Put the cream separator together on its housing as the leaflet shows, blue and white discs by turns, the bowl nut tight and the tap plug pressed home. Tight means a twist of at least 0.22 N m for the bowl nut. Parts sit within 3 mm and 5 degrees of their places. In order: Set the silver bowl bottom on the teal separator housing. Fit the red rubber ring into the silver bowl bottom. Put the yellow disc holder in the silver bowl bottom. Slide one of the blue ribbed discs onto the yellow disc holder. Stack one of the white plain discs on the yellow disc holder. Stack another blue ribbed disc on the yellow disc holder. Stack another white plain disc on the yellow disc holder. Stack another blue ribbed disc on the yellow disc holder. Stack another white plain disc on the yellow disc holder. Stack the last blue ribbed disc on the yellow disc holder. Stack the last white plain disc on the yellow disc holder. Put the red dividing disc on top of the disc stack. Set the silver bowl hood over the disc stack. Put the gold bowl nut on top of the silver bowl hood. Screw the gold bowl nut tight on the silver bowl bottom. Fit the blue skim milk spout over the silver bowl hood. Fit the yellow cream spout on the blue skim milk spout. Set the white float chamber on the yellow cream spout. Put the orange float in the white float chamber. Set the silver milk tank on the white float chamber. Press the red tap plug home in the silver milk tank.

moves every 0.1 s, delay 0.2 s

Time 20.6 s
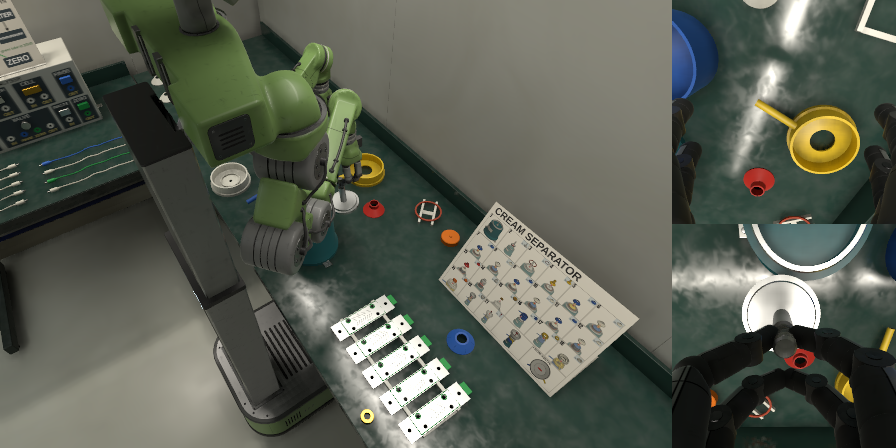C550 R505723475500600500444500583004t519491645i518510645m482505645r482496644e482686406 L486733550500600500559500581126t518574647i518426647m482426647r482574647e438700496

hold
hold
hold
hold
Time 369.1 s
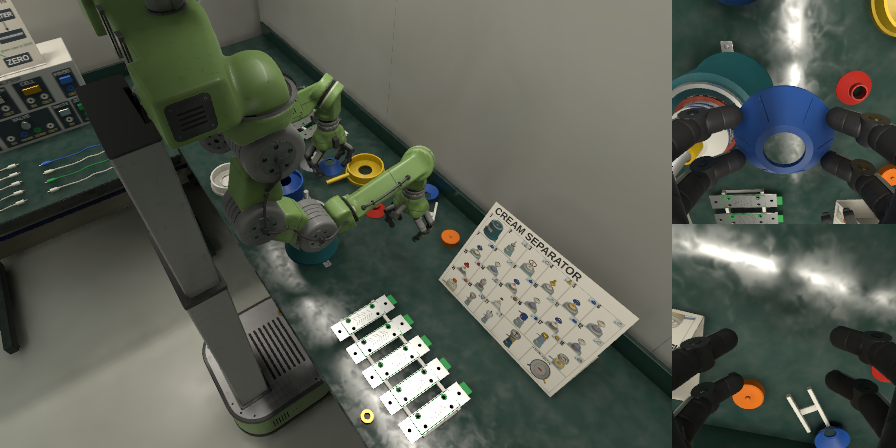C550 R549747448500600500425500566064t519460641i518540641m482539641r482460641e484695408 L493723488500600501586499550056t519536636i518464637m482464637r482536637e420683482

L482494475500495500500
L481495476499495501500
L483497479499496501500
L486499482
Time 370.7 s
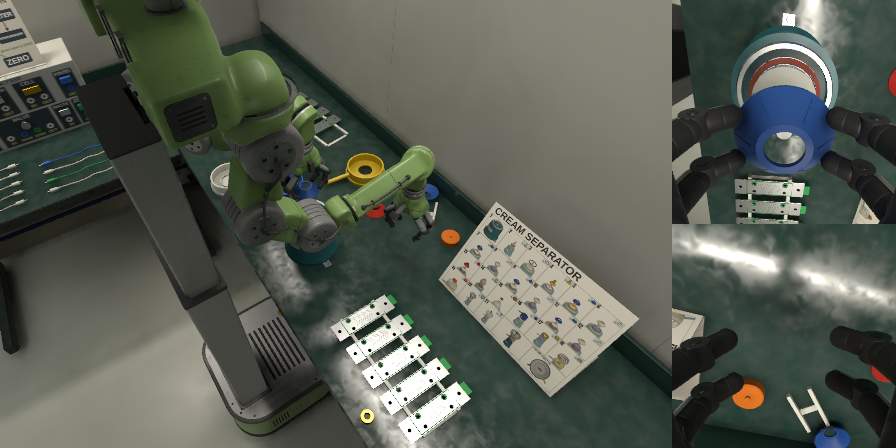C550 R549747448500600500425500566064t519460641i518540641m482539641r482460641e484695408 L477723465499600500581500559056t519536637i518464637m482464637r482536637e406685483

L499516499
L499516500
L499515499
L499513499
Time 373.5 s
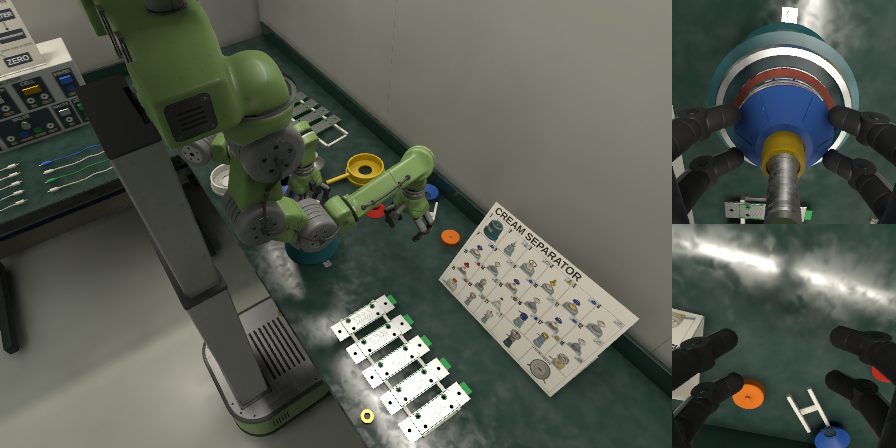C550 R549747448500600500425500566064t519460641i518540641m482539641r482460641e484695408 L476741465500600500580500559060t519538640i518462640m482461640r482538639e404696484

L498498500
L498494500
L499492499
L499491499
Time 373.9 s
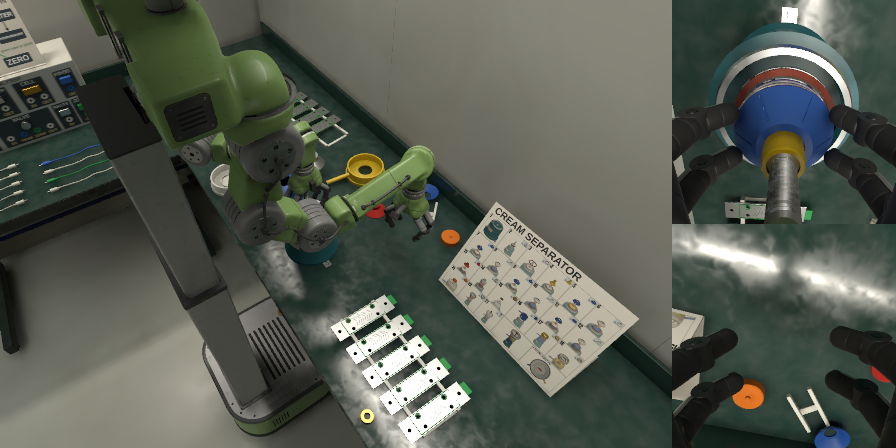C550 R549747448500600500425500566064t519460641i518540641m482539641r482460641e484695408 L476741465500600500580500559062t519539641i518461641m482460641r482539640e404695484

L499493500
hold
hold
hold
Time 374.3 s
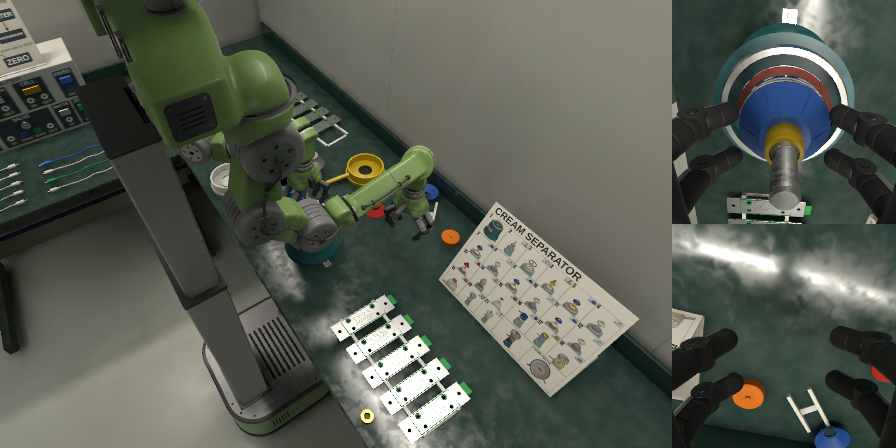C550 R549747448500600500425500566064t519460641i518540641m482539641r482460641e484695408 L476738465500600500580500559062t519539641i518461641m482460641r482539640e404694484

Re501505501 L499491500t500498497i500501500m500501500r500499500e503500499
L499482500t500496498i500506499m500506499r500494499
L499476500t500499498i500502497m500502497r500498497
L499474500t500500501i500502500m500502500r500498500
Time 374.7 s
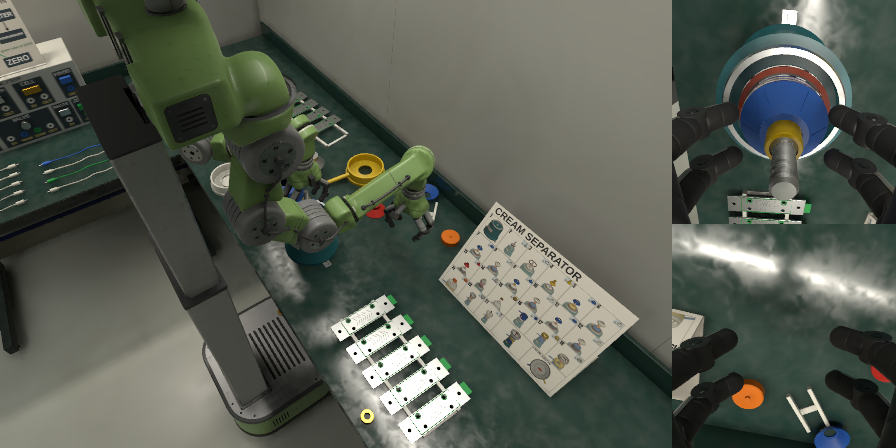C550 R549747448500600500425500566064t519460641i518540641m482539641r482460641e484696408 L476735465500600500581500559060t519537639i518461641m482461641r482539640e404694483

L498473501t500497500i500504500m500505500r500495500
L498474503t500501499i500499498m500500498r500501498
L502482512500499501500t500501500i500500499m500500499r500500499
L507490523500498501500t500498499i500504498m500503498r500496498
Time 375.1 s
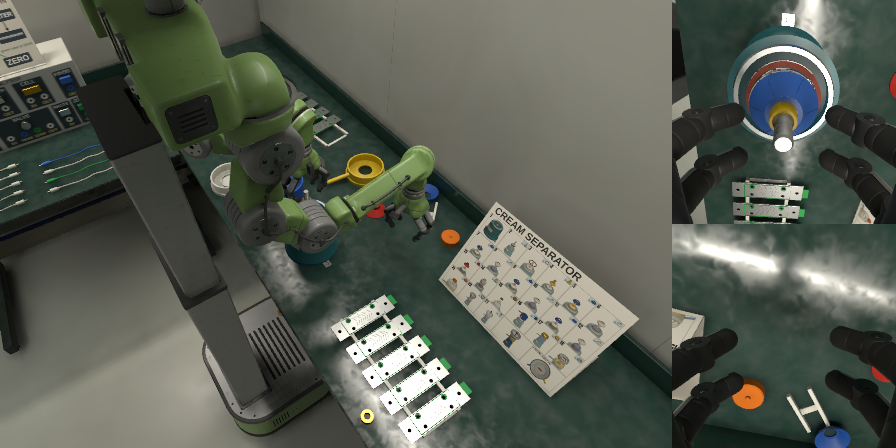C550 R549747448500600500425500566064t519460641i518540641m482539641r482460641e484696409 L476724466500600500580500559053t519535639i518466640m482466640r482534639e405689483

L511496531500497500500t500500499i500499500m500499500r500501500
L513499535501497500500i500498499m500498499r500502499
L512501537501496500500
L511502538501496500500i500498499m500498499
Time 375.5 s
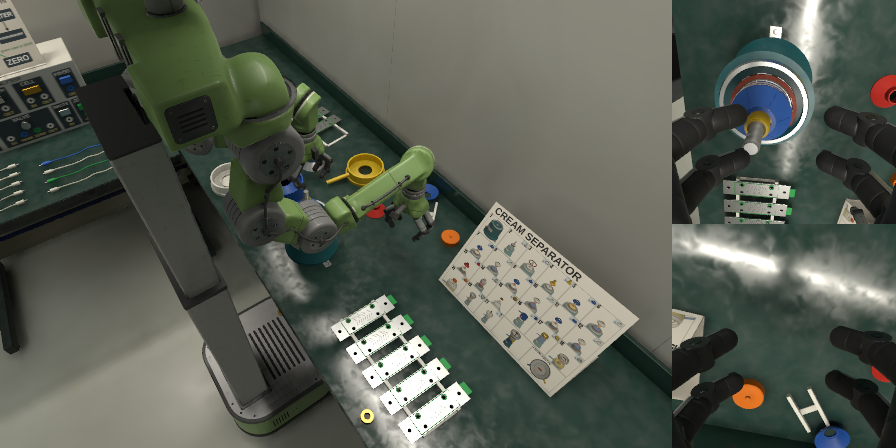C550 R549747448500600500425500566064t519460641i518540641m482539641r482460641e484696409 L479721475500600499579501562053t519535637i518466638m482466638r482534638e407684482

L509504537501496499500r500501500
L507506537501496499500
L502509538501496499500
L499511538501495500500
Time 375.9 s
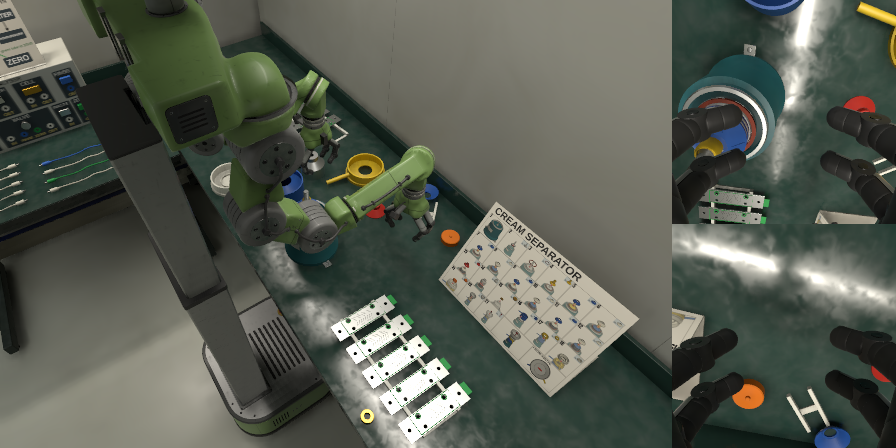C550 R549747448500600500425500566064t519460641i518540641m482539641r482460641e484696408 L484722491499600500575501566057t519536637i518464637m482464637r482536637e412684481

L495513538501494500500
L492515537501494500500
L490517536501495500500
L490518536501495500500
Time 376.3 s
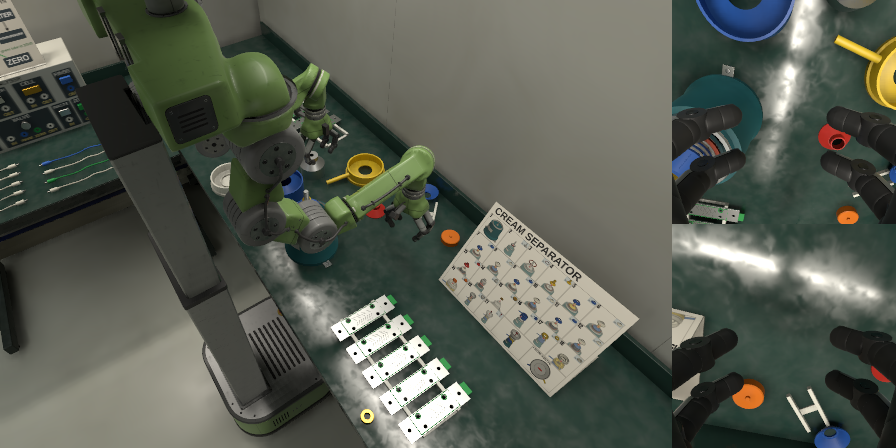C550 R549747448500600500425500566064t519460641i518540641m482539641r482460641e484696408 L483727507499600499570501571057t519536637i518463637m482464637r482536637e415686482

L489517535501495499500
L489517535501495499500
L489517534501495500500
L489518534501494500500
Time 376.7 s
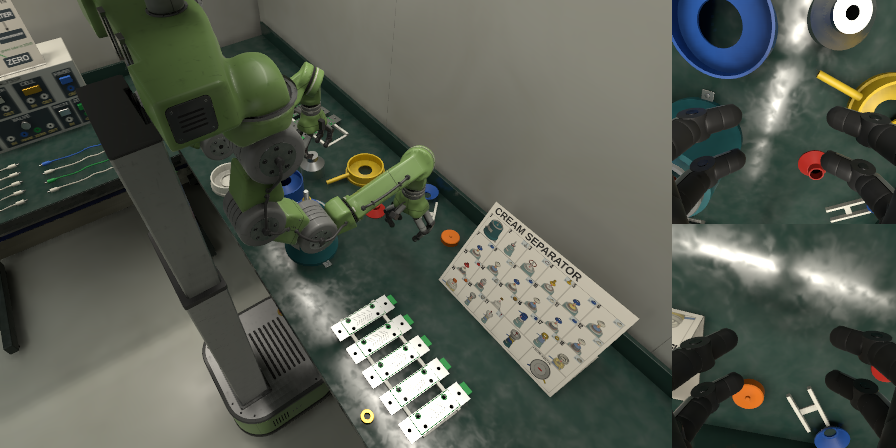C550 R549747448500600500425500566064t519460641i518540641m482539641r482460641e484696408 L479734522500600499565501576057t519536637i518463637m482464637r482536637e416690483

L487519535501494500500
L484519535501495500500
L482519531501495500500
L482518527502495500500
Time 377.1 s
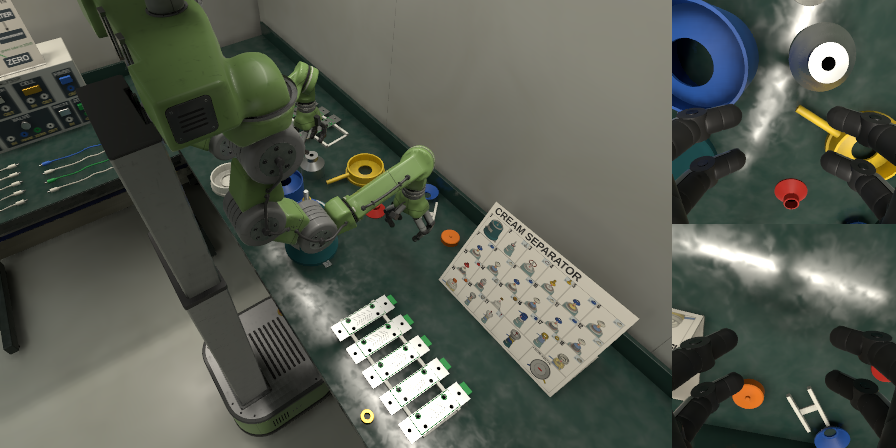C550 R549747448500600500425500566064t519460641i518540641m482539641r482460641e484696408 L474742537499600499558501581057t519536637i518463637m482464637r482536637e419693486

L481517525502496500500
L480515523501496500500
L479515521501496500500
L478516519501497500500
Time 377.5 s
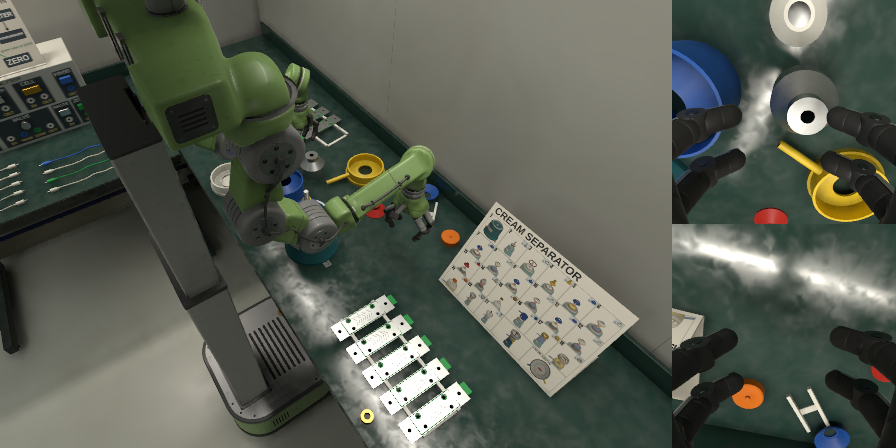C550 R549747448500600500425500566064t519460641i518540641m482539641r482460641e484696408 L467750549499600500553500585057t519536637i518463637m482464637r482536637e420695488

L477517518501497500500
L478518517501496500500
L480519515500496500500
L483520512500497500500
